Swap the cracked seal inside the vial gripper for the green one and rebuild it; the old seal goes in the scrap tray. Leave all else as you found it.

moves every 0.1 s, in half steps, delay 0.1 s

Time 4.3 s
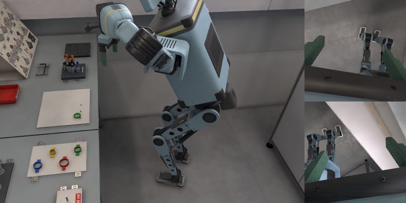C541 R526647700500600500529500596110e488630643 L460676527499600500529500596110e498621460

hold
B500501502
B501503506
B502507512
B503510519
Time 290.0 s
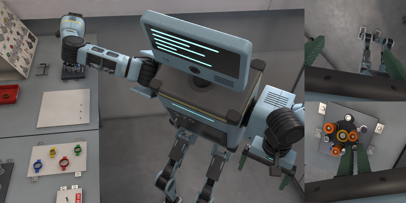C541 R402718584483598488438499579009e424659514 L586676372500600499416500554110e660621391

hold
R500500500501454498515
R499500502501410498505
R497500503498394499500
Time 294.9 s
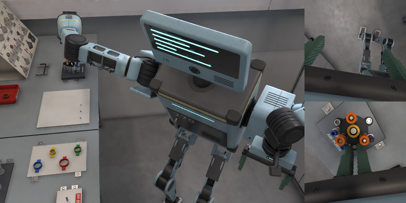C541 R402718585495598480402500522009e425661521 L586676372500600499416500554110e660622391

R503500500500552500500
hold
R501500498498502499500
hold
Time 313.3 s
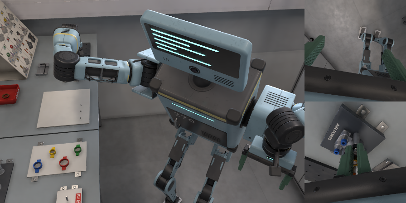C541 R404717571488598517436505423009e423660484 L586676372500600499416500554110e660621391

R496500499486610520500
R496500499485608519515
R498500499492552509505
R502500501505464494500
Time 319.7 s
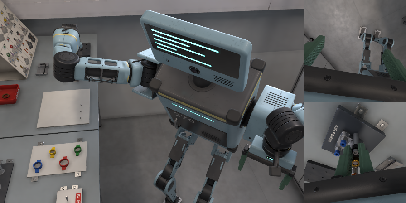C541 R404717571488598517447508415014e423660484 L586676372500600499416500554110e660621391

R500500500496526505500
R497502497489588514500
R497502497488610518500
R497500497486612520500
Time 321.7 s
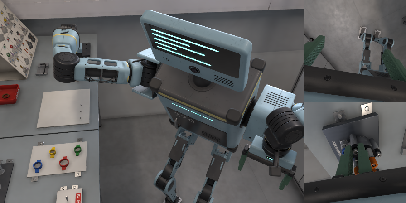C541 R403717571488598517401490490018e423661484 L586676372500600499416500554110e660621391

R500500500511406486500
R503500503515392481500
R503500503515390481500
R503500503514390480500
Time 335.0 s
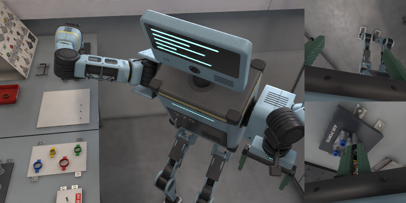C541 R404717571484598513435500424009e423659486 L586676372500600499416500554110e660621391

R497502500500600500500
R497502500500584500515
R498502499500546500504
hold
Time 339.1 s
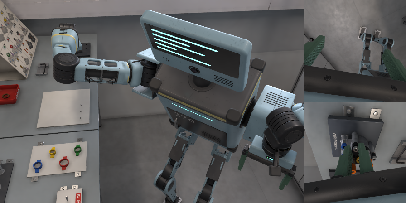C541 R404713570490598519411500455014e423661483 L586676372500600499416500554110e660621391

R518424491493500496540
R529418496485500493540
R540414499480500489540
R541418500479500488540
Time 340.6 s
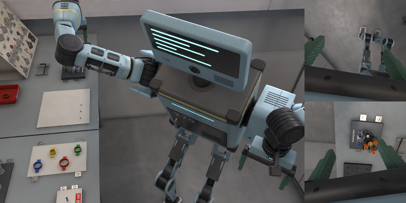C541 R415684568500600500411500455080e426646492 L586676372500600499416500554110e660621391

done
